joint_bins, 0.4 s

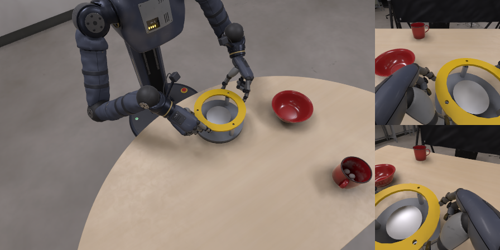R joints 19 26 -19 122 -139 78 -133, 498 -88 94, -3 58 -81, 100 4 0, 56, tips 14 -2 124, 15 96 125, 6 44 74, -10 40 66, -21 39 59. L joints 12 22 -20 133 21 -85 63, 472 94 93, 13 -57 -81, -97 -24 0, 56, tips 14 2 124, 15 -96 125, 6 -44 74, -10 -40 66, -22 -39 60. Torso joints 575. Base. Camera 874 -360 815, -46 27 -85, 58 81 -7

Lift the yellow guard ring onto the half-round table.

137 126 131 133 132 142 133 110 129 129 129 129 127 128 128 128 128 128 128 128 128 128 128 139 126 130 133 133 113 131 110 128 127 128 128 129 128 128 128 128 128 128 128 128 128 128 128 128 128 128
